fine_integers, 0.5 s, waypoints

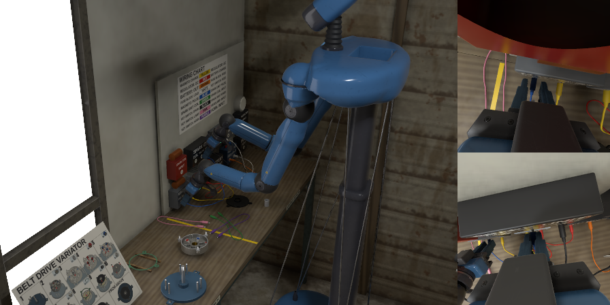R 620 -81 208, 49 0 -87, 0 -100 0, 11. L 622 122 59, 50 0 -87, 0 -100 0, 26. Base. Camera -463 1941 1256, 39 -82 -41, -90 -43 1
62025,-8067,20819,-30331,57,-8028,1075,62238,12150,5947,30337,88,8047,2570,0,0,0

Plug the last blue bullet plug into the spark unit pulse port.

62600,-8026,20886,-30326,31,-8188,0,62252,12158,5937,30327,86,8075,2570,0,1,1
